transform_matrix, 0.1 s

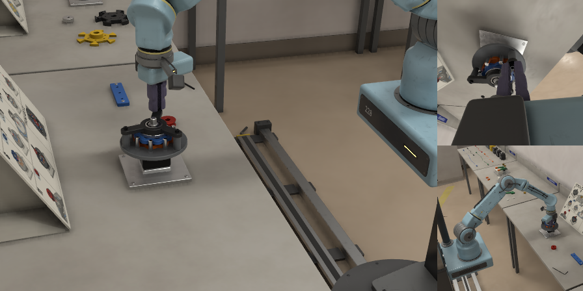R 662 -24 116, 1 -1 -100, -91 -42 0, 7. Base. Camera 921 1212 743, -26 -83 -49, -96 29 2
matrix: 0.419 -0.908 0.006 0.662 -0.908 -0.419 -0.007 -0.024 0.008 -0.003 -1.000 0.116; gripper: 0.007
base: 0.000 0.000 0.000

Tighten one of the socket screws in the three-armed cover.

matrix: 0.112 -0.994 0.005 0.662 -0.994 -0.112 -0.008 -0.026 0.008 -0.004 -1.000 0.116; gripper: 0.005
